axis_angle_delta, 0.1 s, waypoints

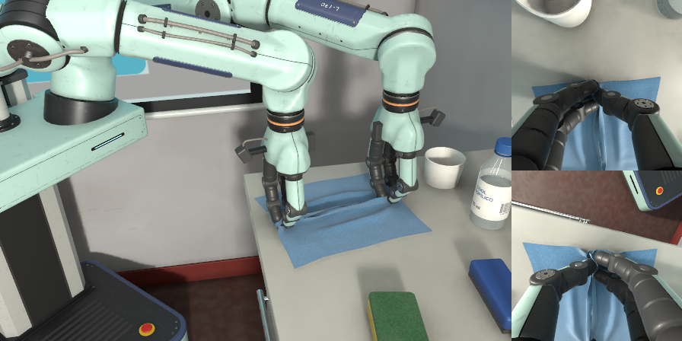R 687 130 923, 0 0 -100, -82 58 0, 0, tips 0 -12 177, 15 6 178, -15 6 179. L 811 299 923, 2 2 -100, 81 -58 1, 0, tips 0 7 176, 15 -8 178, -15 -8 177. Camera 1092 -462 1461, -53 66 -53, 80 60 -3

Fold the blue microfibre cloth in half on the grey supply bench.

right position: 0.1 -0.1 -0.7; rotation: -0.47 0.31 -0.83 0.6; thumb: 0.0 2.8 -1.5; index: 0.0 -1.9 -1.1; middle: 0.0 -2.1 -1.1
left position: 0.0 0.0 -0.4; rotation: 0.12 -0.47 -0.88 0.6; thumb: 0.0 -2.7 -1.5; index: 0.0 2.2 -1.1; middle: 0.0 2.0 -0.9
